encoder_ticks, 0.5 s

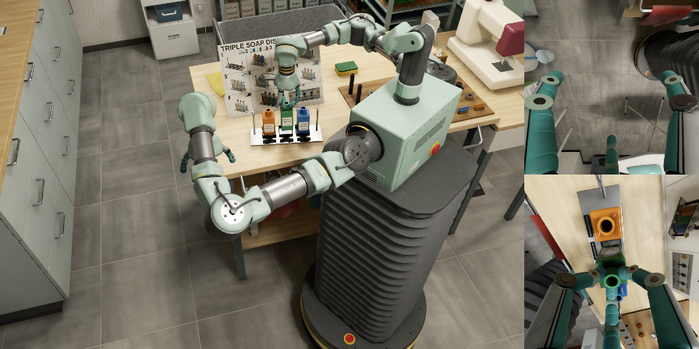R joints 92 18 -93 90 -122 106 -63, 517 -46 158, 0 0 -100, 19 -98 0, 17, tips 0 -17 146, 15 8 146, -13 8 145. L joints 137 85 -108 115 -135 150 -118, 319 466 316, 0 0 -100, 0 -100 0, 142, tips 0 82 147, 71 -41 147, -71 -41 147. Torso joints 433. Base. Camera -417 913 1231, 51 -44 -74, -69 -72 -4
3092,2255,992,3073,654,3257,1335,17,0,-17,146,15,8,146,-13,8,145,3602,3014,818,3362,508,3754,701,142,0,82,147,71,-41,147,-71,-41,147,433,0,0,2048

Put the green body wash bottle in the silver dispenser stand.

3061,2260,989,3070,640,3222,1340,2,0,-4,139,-3,-4,135,2,1,137,3602,3015,818,3362,508,3754,701,142,0,82,147,71,-41,147,-71,-41,147,433,0,0,2048
